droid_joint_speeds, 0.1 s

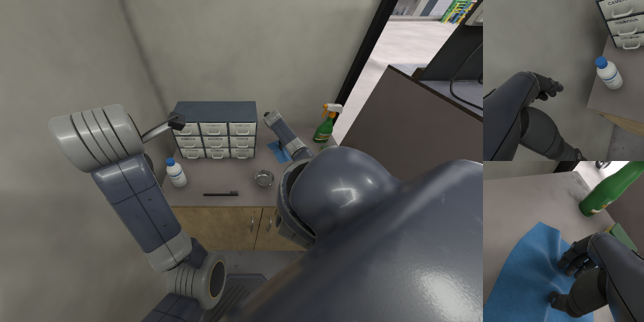R joints 75 56 -62 59 10 -91 86, 370 -674 15, -2 1 -100, -39 -92 0, 33, tips 15 23 125, 21 72 126, 4 69 125, -13 70 121, -28 71 109. L joints -66 62 22 99 -54 -115 7, 423 -61 281, 0 0 -100, -100 0 0, 96, tips 15 12 123, 21 -106 124, 4 -106 125, -13 -107 122, -28 -104 102. Torso joints 574. Head -45 48. Camera 88 -57 614, 47 -47 -74, -71 -71 0

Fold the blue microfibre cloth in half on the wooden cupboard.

[0.00, 0.00, 0.00, 0.00, 0.00, 0.00, 0.00, 0.75, -0.001, 0.016, 0.000, 0.000, -0.010, 0.001, 0.000, -0.021, 0.000, 0.000, -0.013, 0.000, 0.000, -0.015, 0.000, 0.00, 0.00, 0.00, 0.00, 0.00, 0.00, 0.00, 0.00, 0.000, 0.000, 0.000, 0.000, 0.000, 0.000, 0.000, 0.000, 0.000, 0.000, 0.000, 0.000, 0.000, 0.000, 0.000, 0.000, 0.00, 0.00]
